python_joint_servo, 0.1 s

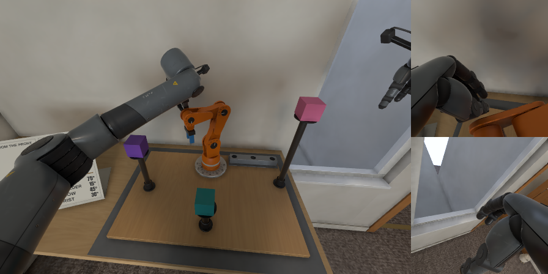R joints 126 93 -116 69 -94 76 -128, 598 -524 422, 7 5 -100, 58 -81 0, 80, tips 16 -2 124, 28 94 125, 6 95 125, -13 40 67. L joints 78 35 -53 75 44 -89 84, 749 92 318, 11 -18 -98, -85 -53 0, 4, tips 17 -36 124, 24 -57 124, 6 -57 124, -13 -40 67. Torso joints 669. Base. Head 1 36. Camera 138 1 621, 81 1 -59, 1 -100 0
right.servo_j([2.198, 1.619, -2.020, 1.206, -1.636, 1.331, -2.234])
right.gripper.move(0.080)
right.move_thumb(0.016, -0.002, 0.124)
right.move_index(0.028, 0.094, 0.125)
right.move_middle(0.006, 0.095, 0.125)
right.move_ring(-0.013, 0.040, 0.067)
left.servo_j([1.357, 0.605, -0.919, 1.311, 0.764, -1.551, 1.462])
left.gripper.move(0.004)
left.move_thumb(0.017, -0.036, 0.124)
left.move_index(0.024, -0.057, 0.124)
left.move_middle(0.006, -0.057, 0.124)
left.move_ring(-0.013, -0.040, 0.067)
torso.move(0.669)
base.move(0.000, 0.000, 0.000)
head.move(0.011, 0.633)

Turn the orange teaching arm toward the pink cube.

right.servo_j([2.199, 1.622, -2.020, 1.207, -1.636, 1.331, -2.234])
right.move_thumb(0.017, -0.001, 0.124)
right.move_index(0.028, 0.095, 0.125)
right.move_ring(-0.013, 0.041, 0.067)
left.servo_j([1.323, 0.622, -0.906, 1.396, 0.748, -1.585, 1.517])
head.move(0.012, 0.633)
